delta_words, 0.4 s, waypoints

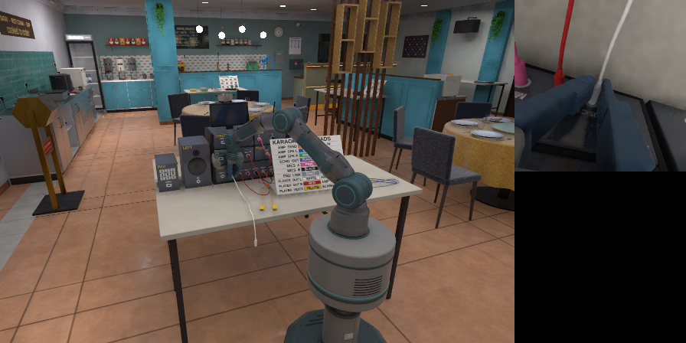R -152 663 1647, -10 96 25, -93 0 -36, 10. Base. Camera 1511, 0 36 93, 100 1 0

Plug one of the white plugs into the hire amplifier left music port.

R right 2 up 1 tipaway 1 close 5 B500500500
